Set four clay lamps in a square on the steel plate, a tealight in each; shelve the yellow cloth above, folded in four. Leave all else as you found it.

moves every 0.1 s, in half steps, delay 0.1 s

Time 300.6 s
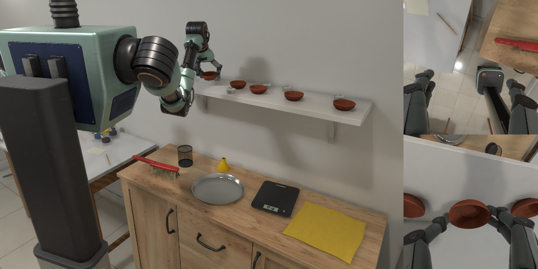C526 R506583578520585549407500538062t500457645i512534646m488538646e475588495 L371643577500600500593500464126t500575645i512426647m488426647e344610507

R499488460511472497500
R498488458511470497500
R497488453513470498500
R495488453513470500500
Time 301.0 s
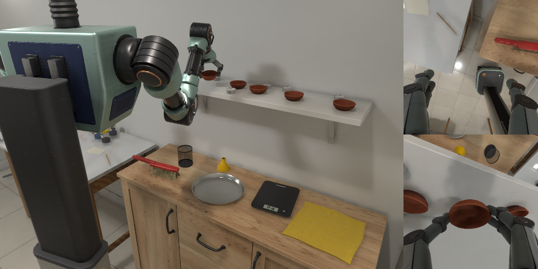C526 R505581571511580559402499520062t500457645i512534646m488538646e479594489 L371643577500600500593500464126t500575645i512426647m488426647e344610507

R494488450515470500500
R492486448513468500500
R488488442510466501500
R485488437508466502500
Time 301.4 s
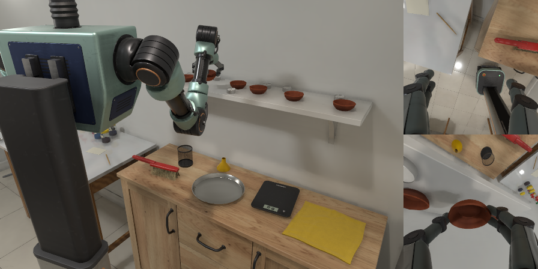C526 R504579562499574567400499499062t500457645i512534646m488538646e489600480 L371643577500600500593500464126t500575645i512426647m488426647e344610507

R484494428504466501500
R479498421500466500500
R478516420492470500500
R481544430486474498500
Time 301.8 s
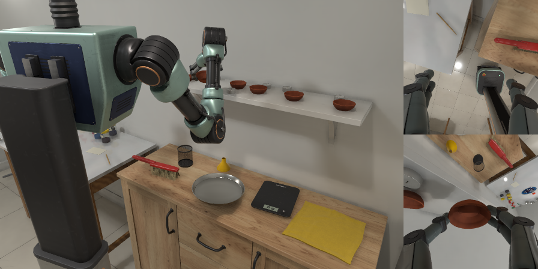C526 R500577548483572567403500475062t500457645i512534646m488537646e504602467 L371643577500600500593500464126t500575645i512426647m488426647e344610507

R488572449483482495500
R494588469483490495500
R502596486485498495500
R509596498487502494500
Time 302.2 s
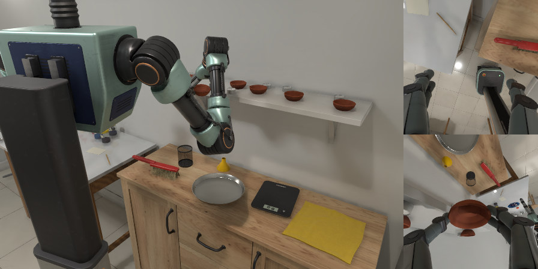C526 R497590537476579557407499462062t500457645i512534646m488537646e507606455 L372643577500600500593500464126t500575645i512426647m488426647e344610507

R513598504487506494500
R514594508489508495500
R517596511488510497500
R518594516490510497500
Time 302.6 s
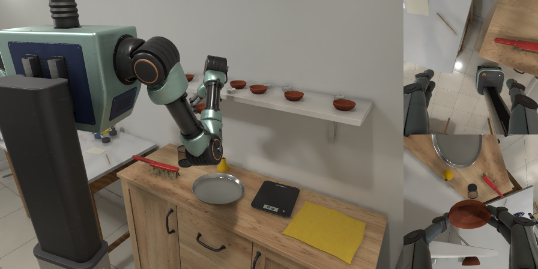C526 R500611538481584550406499465062t500457645i512534646m488537646e498612449 L371643577500600500593500464126t500575645i512426647m488426647e344610507

R518592516493510496500
R516596515493510496500
R514594515495512496500
R514596515494512498500
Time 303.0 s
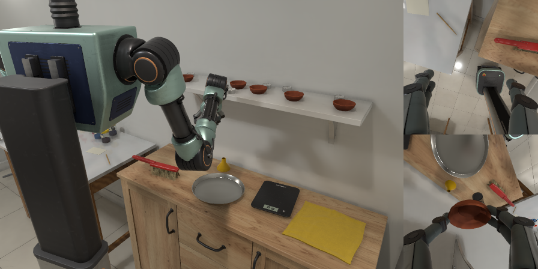C526 R504630541486588546404499472062t500457645i512534646m488537646e490615447 L371643577500600500593500464126t500575645i512426647m488426647e344610507

R514596517496512499500
R516594515496512499500
R515596513497514497500
R516596511499514498500
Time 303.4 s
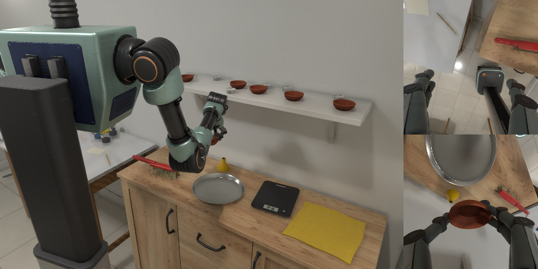C526 R507651545490590543402499480061t500457645i512534646m488537646e486616447 L371643577500600500593500464126t500575645i512426647m488426647e344610507

R514592510498512499500
R510584509498512499500
R509578511498510499500
R510570509501510498500
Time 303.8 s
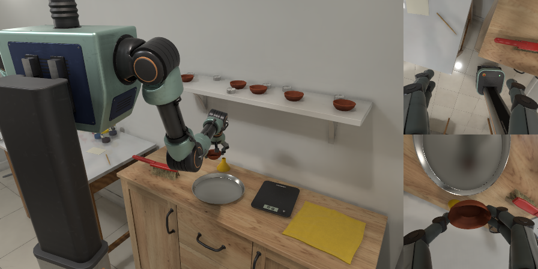C526 R510670548494591542401499488061t500457645i512534646m488537646e484616449 L371643577500600500593500464126t500575645i512426647m488426647e344610507

R510562507501508498500
R505554504500506500500
R502544501
R501538498
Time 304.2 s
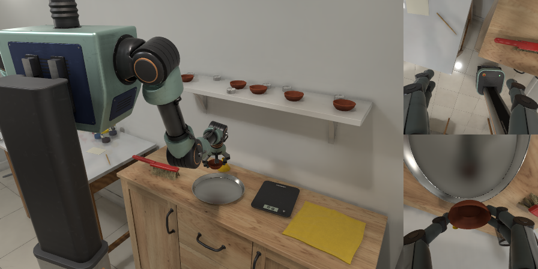C526 R511684550497591542400499494061t500457645i512534646m488537646e484615453 L371643577500600500593500464126t500575645i512426647m488426647e344610507

R499530498
R499520498
R499512498
hold
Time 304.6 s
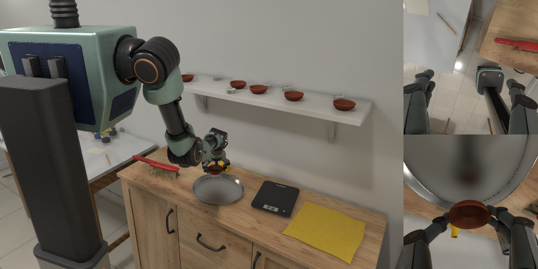C526 R511691550497591542400499494061t500457645i512534646m488537646e484614455 L371643577500600500593500464126t500575645i512426647m488426647e344610507

hold
hold
R499508496
R499518496
R499526496
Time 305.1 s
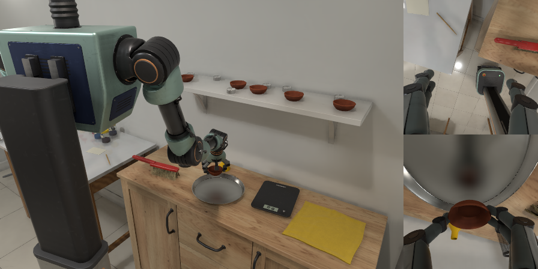C526 R511692550497591542400499494061t500457645i512534646m488537646e484614456 L371643577500600500593500464126t500575645i512426647m488426647e344610507

R501526498501500498500
R501528498
R499526498
R499524496
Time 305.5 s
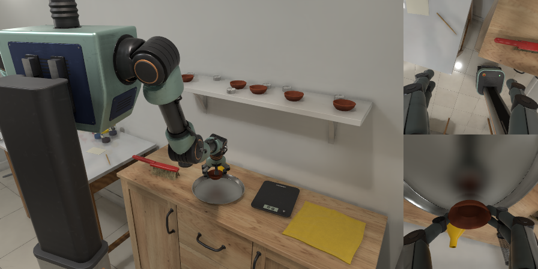C526 R511698550497591542400500494061t500457645i512534646m488537646e484613458 L371643577500600500593500464126t500575645i512426647m488426647e344610507

R501518496500500500500
R501514498
R501512498
R501510498
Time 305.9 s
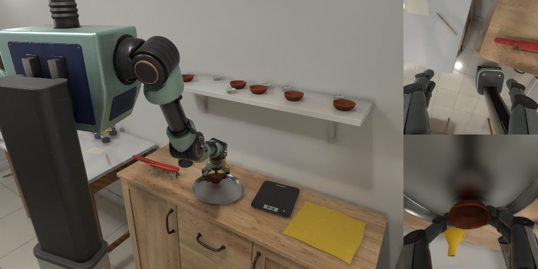C526 R511703549497591542400500494061t500457645i512534646m488537646e485612461 L371643577500600500593500464126t500575645i512426647m488426647e344610507

R501506498
R501502498
Rt500510499i500491499m500488498
hold
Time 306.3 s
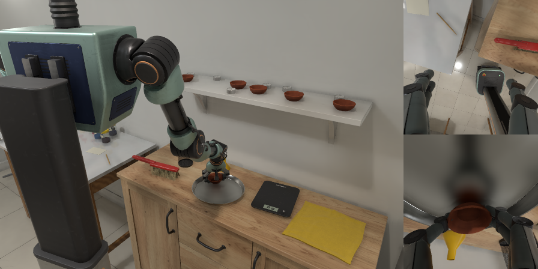C526 R511705550497591542400500494055t500461645i512531645m488535646e486611462 L371643577500600500593500464126t500575645i512426647m488426647e344610507

hold
Rt500505500i500496500m500494500
Rt500500499i500501500m500501500
R501498496t500498500i500502500m500502500
Rt500497500i500503500m500503500
R499496498t500497500i500504500m500504500
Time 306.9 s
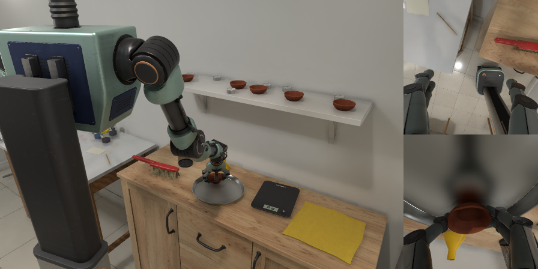C526 R512705549497591542400500494058t500459645i512532646m488536647e486611462 L371643577500600500593500464126t500575645i512426647m488426647e344610507

Rt500492500i500513500m500508500
R499494498t500485500i500523500m500516500
Rt500485501i500520501m500516500
Rt500492501
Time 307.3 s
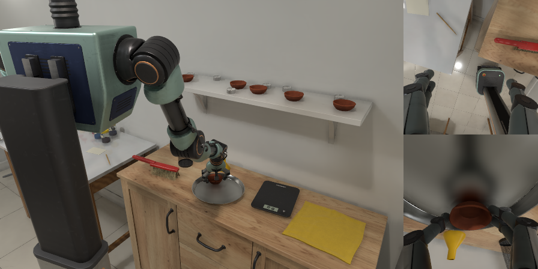C526 R511704549497591542400500494075t500452645i512543646m488544647e486612461 L371643577500600500593500464126t500575645i512426647m488426647e344610507

R501498498
Ri500501500
hold
R500498500
hold
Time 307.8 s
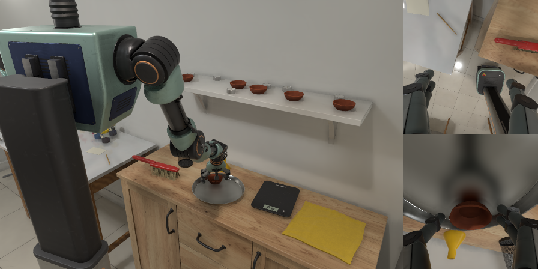C526 R511704549497591542400500494095t500444646i512555647m488555647e486612461 L371643577500600500593500464126t500575645i512426647m488426647e344610507

hold
hold
R499482498
R499466498
R501446498
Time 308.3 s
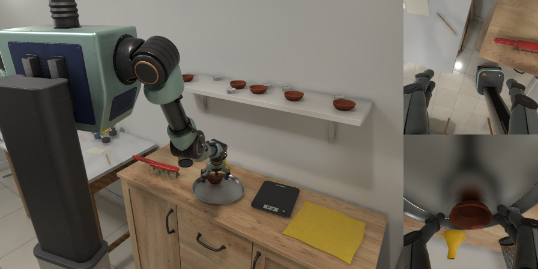C526 R511703550497591542400500494095t500443646i512555647m488555647e485612461 L371643577500600500593500464126t500575645i512426647m488426647e344610507

R501434498500498500500
R500418494499496502500
R500404485499494502500
R500396479500492500500
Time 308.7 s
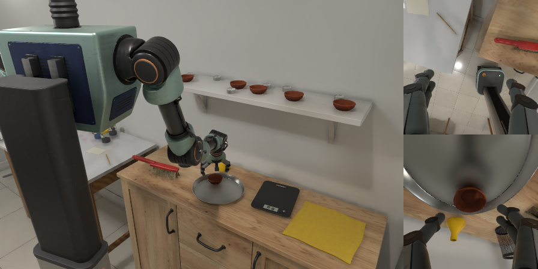C526 R511690549497591541400500493095t500443646i512555647m488556647e484615455 L371643577500600500593500464126t500575645i512426647m488426647e344610507

R501390475500492500500
R503390474500492500500
R504394472500490500500
R502394471500490500500
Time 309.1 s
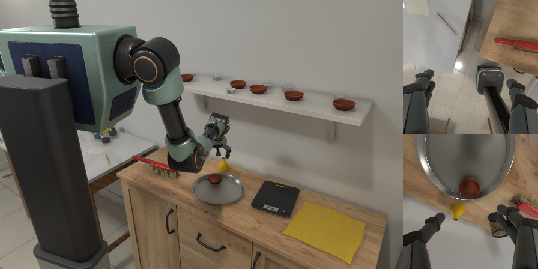C526 R512669545495591541401500488095t500443646i512555647m488556647e485616447 L371643577500600500593500464126t500575645i512426647m488426647e344610507

R498396470499492502500
R496394470501492502500
R496392470502492501500
R497392468502492501500
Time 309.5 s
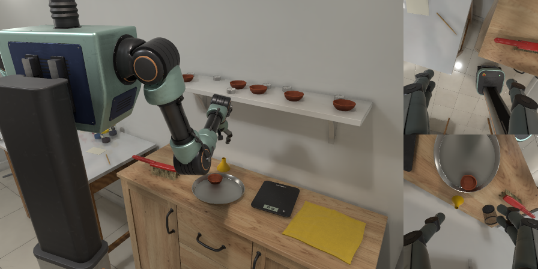C526 R511648539492591541402500482095t500443646i512555647m488556647e491616442 L371643577500600500593500464126t500575645i512426647m488426647e344610507

R496400470501492502500
R497396468501494502500
R497396468502494501500
R494394469504496501500
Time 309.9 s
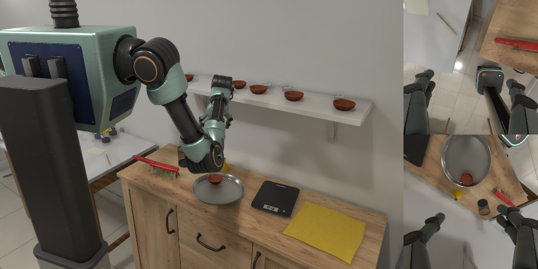C526 R511626533490590542403500477095t500443646i512555647m488556647e501613441 L371643577500600500593500464126t500575645i512426647m488426647e344610507

R495394474504496501500
R499392475505496504500
R502390478505498504500
R506394485507502504500
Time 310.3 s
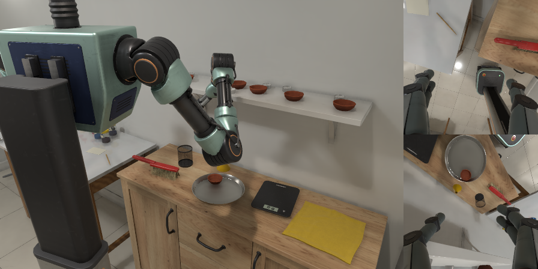C526 R510605527488589544403500474095t500443646i512555647m488556647e515605442 L371643577500600500593500464126t500575645i512426647m488426647e344610507

R512392495512504503500
R525408520513508504500
R541426545513512504500
R554454570512514503500
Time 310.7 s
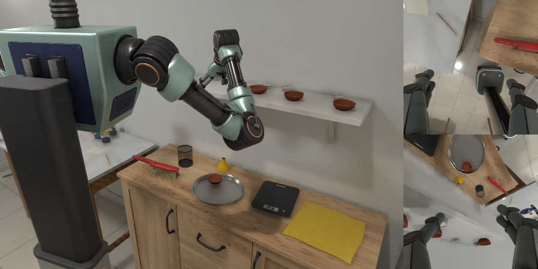C526 R513584527488585551403500477095t500443646i512555647m488556647e528593445 L372643577500600500593500464126t500575645i512426647m488426647e344610507

R559480584508512500500
R558494586504512499500
R557498583501514498500
R551506575496516499500
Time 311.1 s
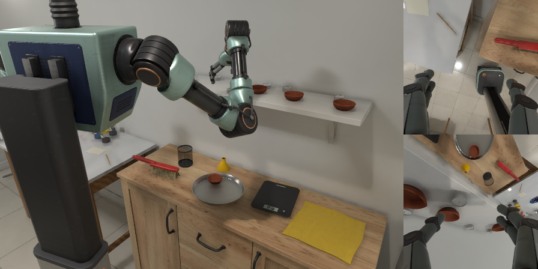C526 R525578543491582556401499485095t500443646i512555647m488556647e524591460 L372643577500600500593501464126t500575645i512426647m488426647e344610507

R543512567492514498500
R535516558490514497500
R530514553488512497500
R522512540487510496500
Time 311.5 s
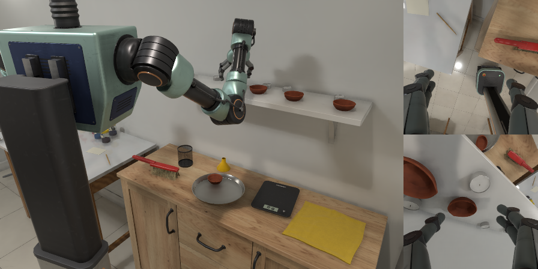C526 R534580558496585553400498495095t500444646i512555647m488556647e518587475 L372643577500600500593501464126t500575645i512426647m488426647e344610507

R512510529488508499500
R506506516490506499500
R502502507494504498500
R501498502
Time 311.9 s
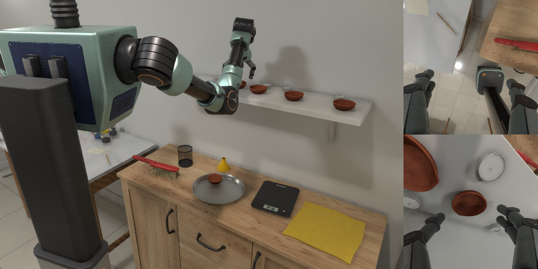C526 R538582565499589545400498501095t500444646i512555647m488556647e513582483 L371643577500600500593500464126t500575645i512426647m488426647e344610507

hold
R501498498500502500500
hold
hold
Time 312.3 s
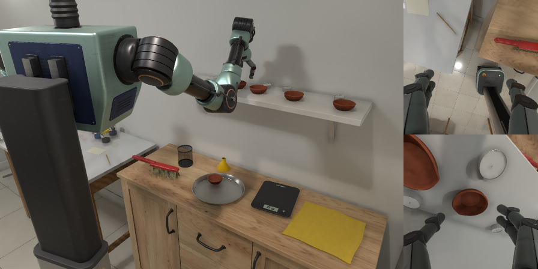C526 R538582566500590544400499502095t500443646i512555647m488556647e513581485 L371643577500600500593500464126t500575645i512426647m488426647e343610507

R497508497
R497518495501500498500
R497524495
R497522495
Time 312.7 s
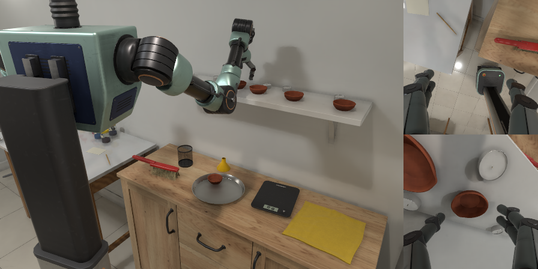C526 R538584566501590544400499502095t500444646i512555647m488556647e512583484 L371643577500600500593500464126t500575645i512426647m488426647e344610507

R497520495
R499516496
R501508498
hold
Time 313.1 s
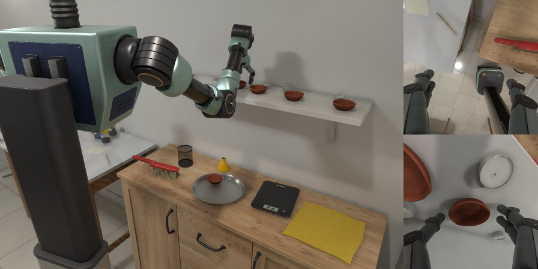C526 R537589565501590544400500502095t500444646i512555647m488556647e511586482 L371643577500600500593500464126t500575645i512426647m488426647e344610507

R499498498
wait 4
R497498495
hold
hold
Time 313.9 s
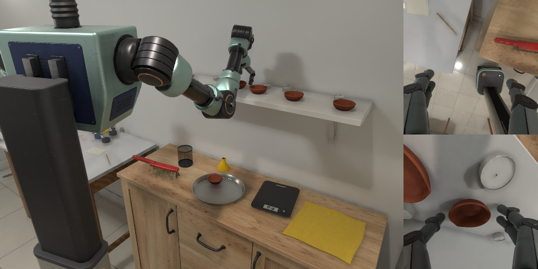C526 R537589565501590544400500502095t500444646i512555647m488556647e511586482 L371643577500600500593500464126t500575645i512426647m488426647e344610507

hold
R501498498t500505500i500495500m500495500
hold
hold
Ri500495500m500495500
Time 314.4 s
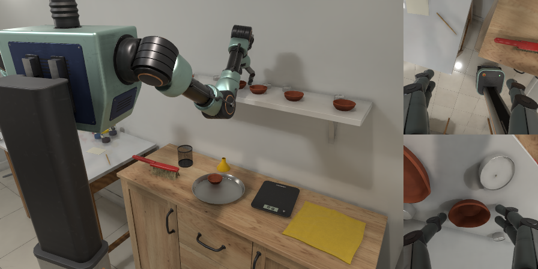C526 R537589565501590544400500502086t500448646i512551647m488551647e511586482 L371643577500600500593500464126t500575645i512426647m488426647e344610507

Rt500501500i500495500m500495500
Rt500501500i500495500m500495500
Rt500503500i500495500m500495500
Rt500504500i500495500m500495500
Rt500504500i500495500m500495500
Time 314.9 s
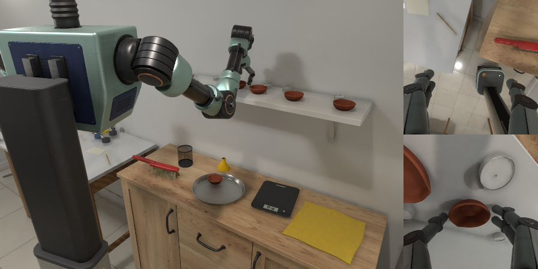C526 R537589565501590544400500502079t500450646i512545647m488545647e511586482 L371643577500600500593500464126t500575645i512426647m488426647e344610507

Rt500504500i500495500m500495500
Rt500503500i500495500m500495500
Rt500503500i500495500m500495500
Rt500503500i500495500m500495500
Rt500499500i500495500m500500499
Ri500495500m500501500
Ri500495500
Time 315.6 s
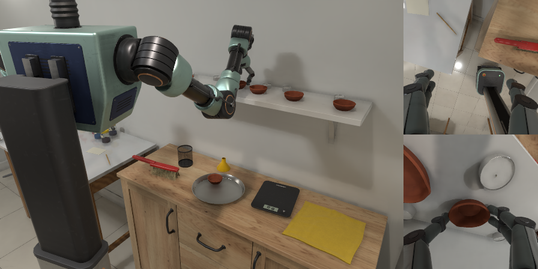C526 R537589565501590544400500502067t500454646i512536647m488540646e511586482 L371643577500600500593500464126t500575645i512426647m488426647e344610507

Rt500501500i500499500m500499500
Rt500506500i500498500m500496500
Rt500510499i500495499m500493499
R499496498t500512499i500493499m500492499
R499492496t500510499
R497488495t500511499i500490498m500491499
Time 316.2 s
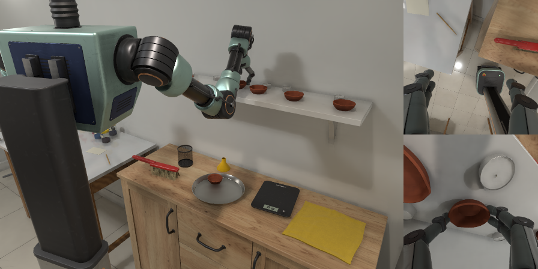C526 R537589565501590544400500502064t500456645i512535647m488538646e511586482 L372643577500600500593500464126t500575645i512426647m488426647e344610507

R497484495499500502500
R497480497t500510499
R499476498
R497476497
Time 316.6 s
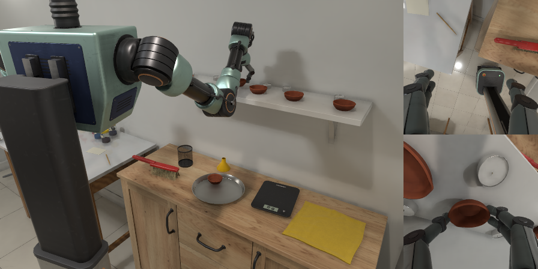C526 R537586565500590544400499502063t500456645i512534647m488538646e512584483 L371643577500600500593500464126t500575645i512426647m488426647e344610507

R497478495
R499482496
hold
hold
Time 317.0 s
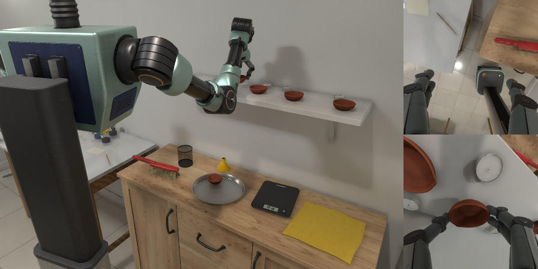C526 R537582565500590544400499502063t500456645i512534647m488538646e512582484 L371643577500600500593500464126t500575645i512426647m488426647e344610507

hold
R499496489504498499500
R497494480509496498500
R493490467515494498500
R489488453516492501500
